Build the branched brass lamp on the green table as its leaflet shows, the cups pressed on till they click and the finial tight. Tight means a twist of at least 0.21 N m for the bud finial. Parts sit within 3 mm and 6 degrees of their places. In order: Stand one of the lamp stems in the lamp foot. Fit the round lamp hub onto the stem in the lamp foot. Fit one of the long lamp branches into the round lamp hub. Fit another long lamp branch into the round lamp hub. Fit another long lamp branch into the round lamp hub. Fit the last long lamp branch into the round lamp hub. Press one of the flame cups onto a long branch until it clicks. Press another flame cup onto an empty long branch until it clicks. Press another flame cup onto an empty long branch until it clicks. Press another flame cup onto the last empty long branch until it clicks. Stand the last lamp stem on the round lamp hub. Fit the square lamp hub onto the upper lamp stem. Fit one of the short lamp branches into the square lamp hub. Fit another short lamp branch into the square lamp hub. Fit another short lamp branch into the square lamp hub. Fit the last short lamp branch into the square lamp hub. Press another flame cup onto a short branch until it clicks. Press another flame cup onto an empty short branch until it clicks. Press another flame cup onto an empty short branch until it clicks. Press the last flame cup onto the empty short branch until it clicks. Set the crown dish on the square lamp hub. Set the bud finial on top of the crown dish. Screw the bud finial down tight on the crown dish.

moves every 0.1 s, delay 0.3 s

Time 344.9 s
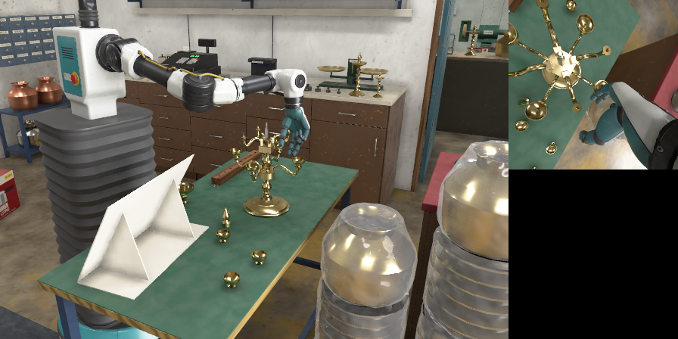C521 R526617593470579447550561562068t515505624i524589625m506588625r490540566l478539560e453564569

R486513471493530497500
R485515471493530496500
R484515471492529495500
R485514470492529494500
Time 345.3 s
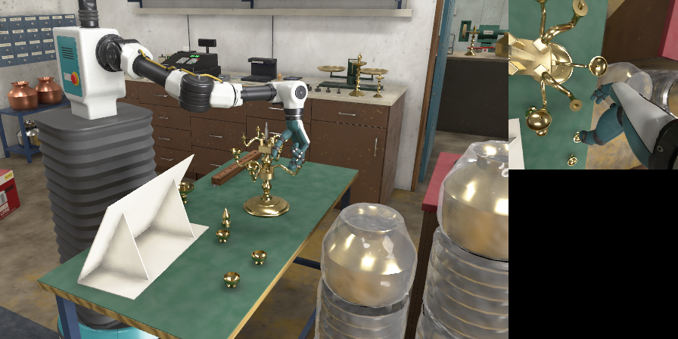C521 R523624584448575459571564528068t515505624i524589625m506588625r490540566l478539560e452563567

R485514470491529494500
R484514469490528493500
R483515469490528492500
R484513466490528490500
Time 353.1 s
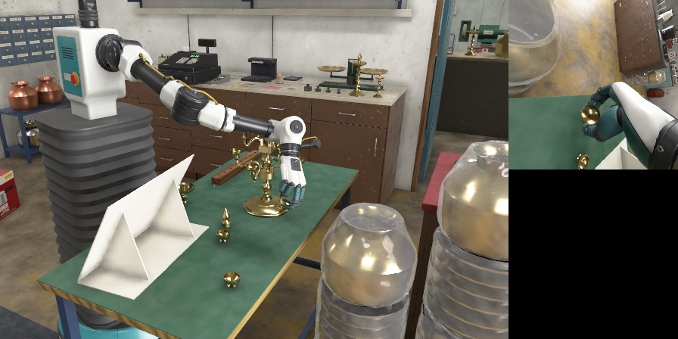C521 R524644553464593506540522411038t515519624i524572625m506573625r489542556l478542551e447573566

R499478530513473505500
R498478530513474504500
R498479530513474503500
R498480530513474501500
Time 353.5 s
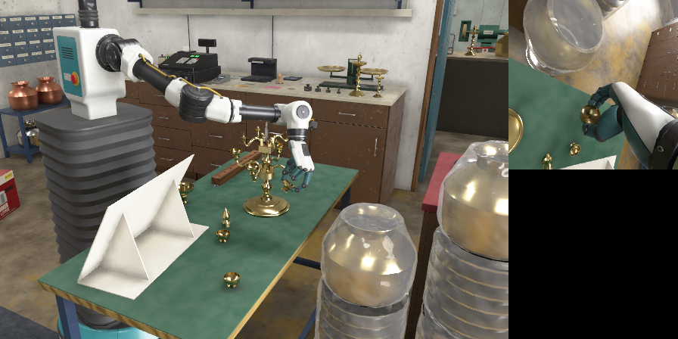C521 R528634569448585505568545442038t515519624i524572625m506573625r489542556l478542551e452571570

R496480530514474501500
R496479529514474500500
R496480529514475499500
R495481528515475498500
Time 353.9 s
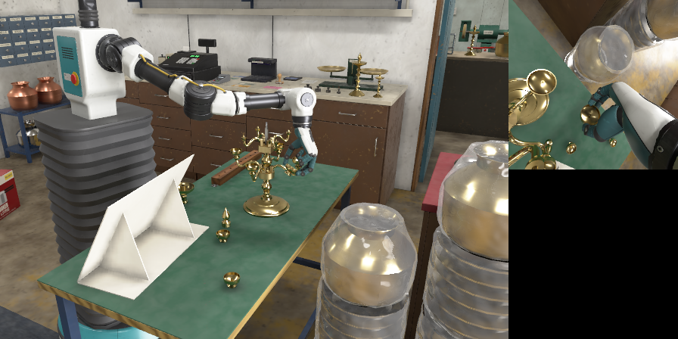C521 R531626583443582500581556481038t515519624i524572625m506573625r489542556l478542551e455570574

R495480529516475497500
R495480528516475496500
R495481527515476495500
R495481527515476493500
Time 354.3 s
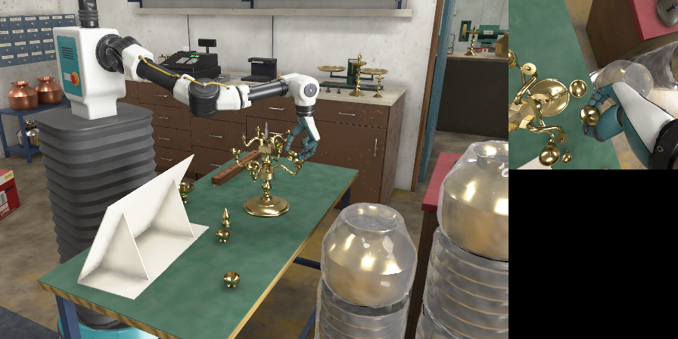C521 R533618595444583496581555520038t515519624i524572625m506573625r489542556l478542551e457569577

R495480527516477492500
R495479527516477491500
R494479527515477490500m500491498r500501500
R494480526515478490500
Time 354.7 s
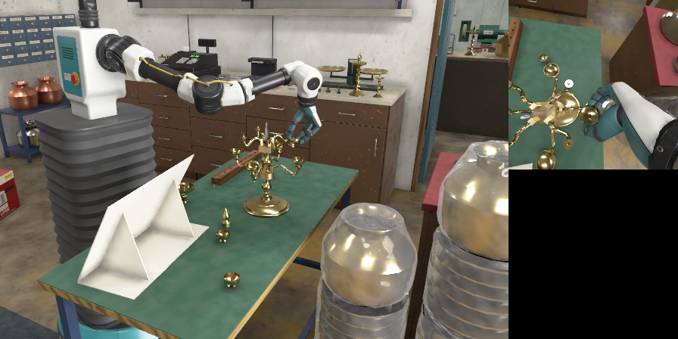C521 R534610608452588495569541560038t515519624i524572625m506573625r489542556l478542551e460568582

R495481523514481490500
R495485518512485491500
R494492511508490493500
R493497504505495496500
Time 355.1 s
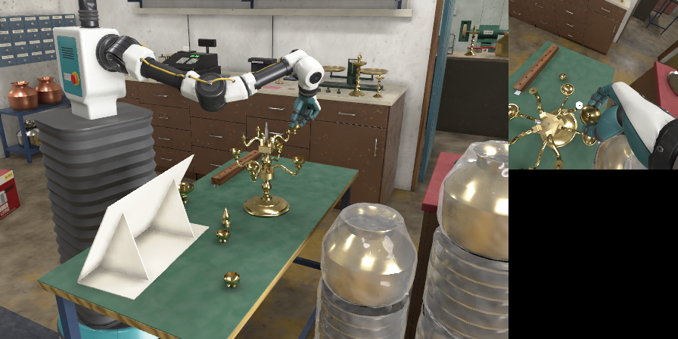C521 R536602621465594501547517587038t515520624i524572625m506573625r490543556l478542551e462567586

R493499500
hold
hold
R486501494500501498500
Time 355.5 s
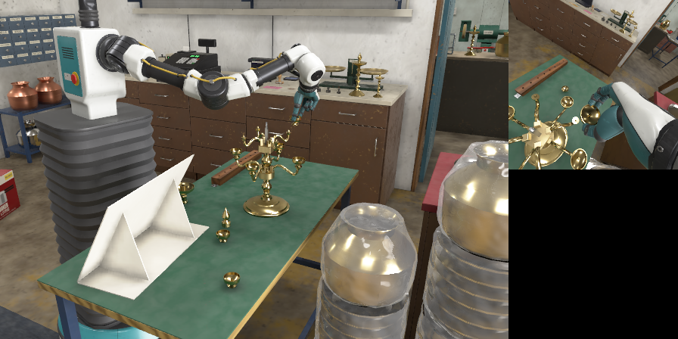C521 R536598628473596507531502595038t515520624i524572625m506573625r490543556l478542551e463566589

R478503493499501498500
R477508493499501498500
R483513495499501498500
R490513497
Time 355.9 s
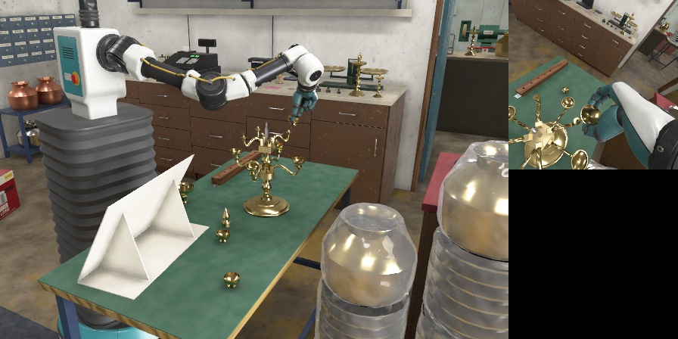C521 R534598628474596507531502595038t515520624i524572625m506573625r490543556l478542551e462566586

R495509499
R496506499
R495505498
R494504497
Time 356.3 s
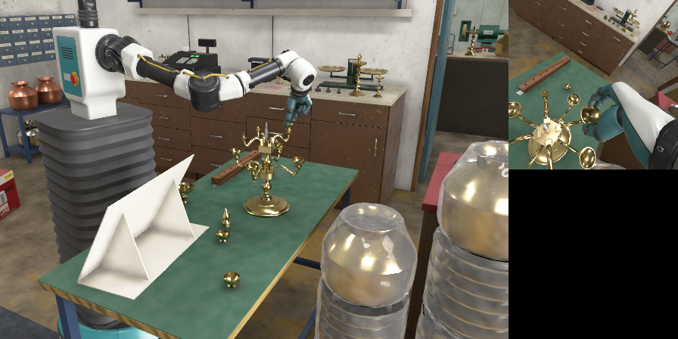C521 R531603627476597505532503595038t515520624i524572625m506573625r490543556l478542551e458564576

R494504496
R494503496
hold
hold
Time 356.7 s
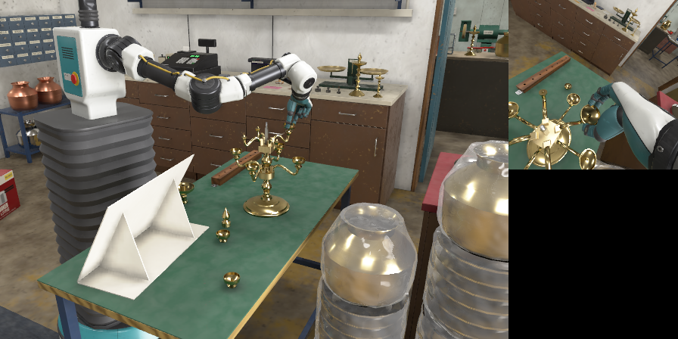C521 R531605628475597505532503595038t515520624i524572625m506573625r490543556l478542551e458566577

hold
R493502496
R493503496501500498500
R493505496
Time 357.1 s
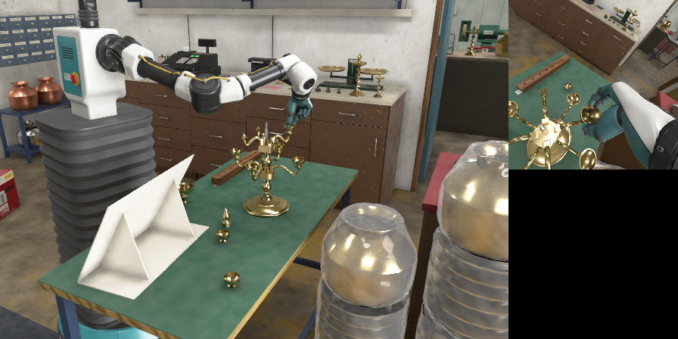C521 R531605628476597505532503595038t515520624i524572625m506573625r490543556l478542551e458566578

R493506496
hold
R493505496
hold
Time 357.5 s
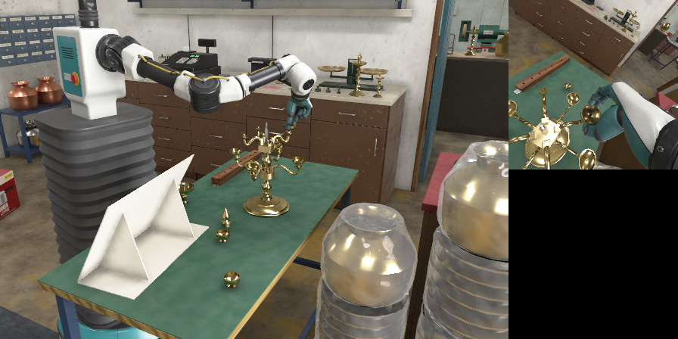C521 R531606628477597506531502595038t515520624i524572625m506573625r490543556l478542551e458566577

hold
Rt501515497i499492499m500492498
Rt500505499i500497499m500497499
Rt500499500i500501500m500501500
Rt500497500i500503500m500503500
Rt500495500i500506500m500505500
Rt500487500i500514500m500513500r500498503l500498504
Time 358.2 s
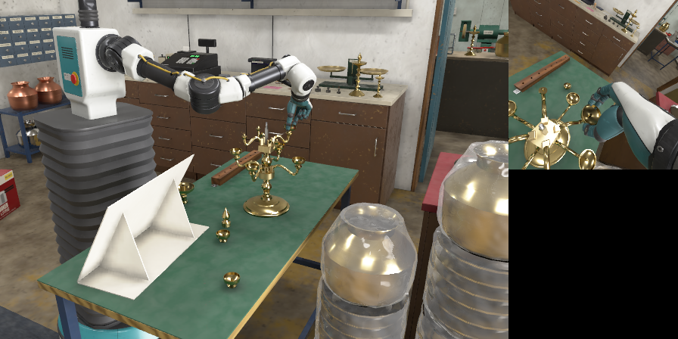C521 R531606628477597506531502595039t515519624i524573625m506574625r490543556l478542551e457566577

Rt500487500i500511500m500510500r500499503l500499503
Rt500493500i499507500r500498507l501498506
Rt500499500r500500504l501500503
Rr500499503l500500503
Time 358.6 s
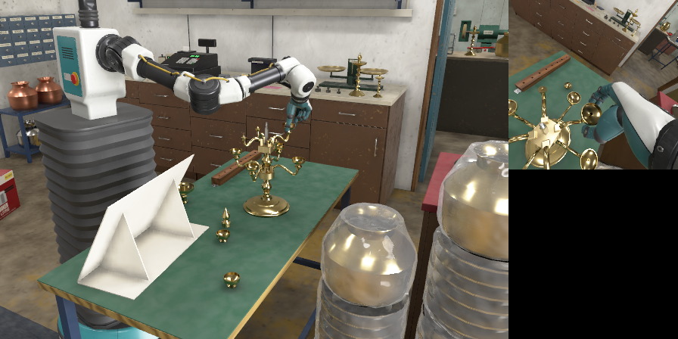C521 R531607628476597506531502595057t515511624i524582625m506583626r490542557l478541553e457567576

Rr500500502l500500502
Rr500500502
Rr500500502
Rr500500502l501500501
hold
